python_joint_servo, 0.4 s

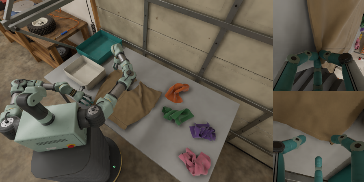R joints 78 42 -69 62 -144 111 119, 632 -392 912, 11 -4 -99, 73 68 6, 62, tips 0 -39 146, 34 20 147, -34 19 146. L joints 79 20 -107 111 -89 37 -15, 327 -115 855, -30 -68 -67, 25 -73 63, 1, tips 0 10 145, 5 -6 143, -5 -6 143. Torso joints 348. Base. Camera -349 -391 1959, 55 -8 -83, -16 -99 0
right.servo_j([1.366, 0.726, -1.209, 1.078, -2.517, 1.942, 2.070])
right.gripper.move(0.062)
right.move_thumb(0.000, -0.039, 0.146)
right.move_index(0.034, 0.020, 0.147)
right.move_middle(-0.034, 0.019, 0.146)
left.servo_j([1.378, 0.348, -1.864, 1.930, -1.555, 0.638, -0.268])
left.gripper.move(0.001)
left.move_thumb(0.000, 0.010, 0.145)
left.move_index(0.005, -0.006, 0.143)
left.move_middle(-0.005, -0.006, 0.143)
torso.move(0.348)
base.move(0.000, 0.000, 0.000)

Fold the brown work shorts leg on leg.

right.servo_j([1.345, 0.600, -1.232, 0.988, -2.501, 1.801, 2.138])
right.move_middle(-0.034, 0.020, 0.146)
left.servo_j([1.380, 0.347, -1.864, 1.931, -1.557, 0.638, -0.264])
left.gripper.move(0.000)
left.move_thumb(0.000, 0.000, 0.140)
left.move_index(-0.002, 0.001, 0.137)
left.move_middle(0.002, 0.001, 0.137)
